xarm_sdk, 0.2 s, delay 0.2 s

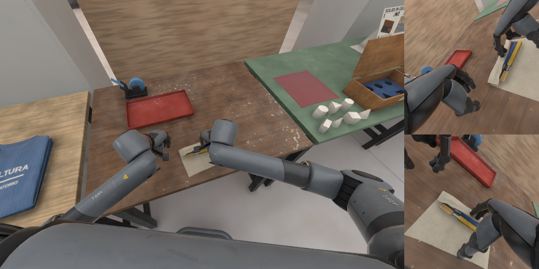R 464 13 42, -15 -7 -99, 89 42 -17, 86, tips 17 -5 124, 28 98 125, 6 98 125, -13 41 67. L 430 192 72, 0 0 -100, -100 9 0, 30, tips 17 -23 123, 26 -70 125, 6 -70 125, -13 -40 66. Base. Head 6 54. Camera 122 7 634, 58 6 -81, 10 -100 0
right.set_servo_cartesian([464.3, 13.3, 42.1, -170.3, 0.2, 115.0])
right.set_gripper_position(761)
right.move_thumb(16.8, -4.6, 123.9)
right.move_index(28.2, 97.8, 124.9)
right.move_middle(5.6, 97.9, 124.7)
right.move_ring(-13.1, 40.7, 66.8)
left.set_servo_cartesian([430.0, 191.7, 72.1, 179.8, -0.2, -95.0])
left.set_gripper_position(269)
left.move_thumb(17.0, -23.2, 123.2)
left.move_index(25.6, -70.4, 124.9)
left.move_middle(5.6, -69.8, 124.6)
left.move_ring(-13.1, -40.0, 66.4)
base.move(0.0, 0.0, 0.0)
head.move(5.6, 54.5)

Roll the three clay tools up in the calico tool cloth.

right.set_servo_cartesian([457.4, 11.6, 41.8, -170.3, 0.2, 115.0])
right.set_gripper_position(760)
right.move_thumb(17.0, -4.5, 123.9)
right.move_index(28.5, 97.7, 125.0)
right.move_middle(5.6, 98.0, 124.7)
right.move_ring(-13.4, 40.4, 66.4)
left.set_gripper_position(270)
left.move_thumb(17.1, -23.1, 123.8)
left.move_index(25.7, -69.6, 124.9)
left.move_middle(5.6, -69.2, 124.8)
left.move_ring(-13.3, -39.8, 66.5)
